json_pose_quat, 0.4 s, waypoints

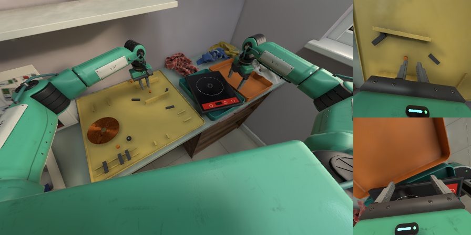R 619 -470 884, 0 0 -100, -100 -7 0, 100. L 693 60 872, -1 0 -100, -35 94 0, 25. Base. Camera 126 -16 1357, 54 -11 -84, -20 -98 0
{"right": {"position": [0.619, -0.470, 0.884], "rotation": [0.002, -0.731, 0.682, 0.001], "gripper": 0.100}, "left": {"position": [0.693, 0.060, 0.872], "rotation": [0.004, 0.177, -0.984, 0.001], "gripper": 0.025}, "base": [0.000, 0.000, 0.000]}

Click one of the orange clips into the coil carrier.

{"right": {"position": [0.619, -0.470, 0.885], "rotation": [0.003, -0.734, 0.680, 0.000]}, "left": {"position": [0.709, 0.042, 0.843], "rotation": [-0.004, 0.173, -0.985, 0.002]}}
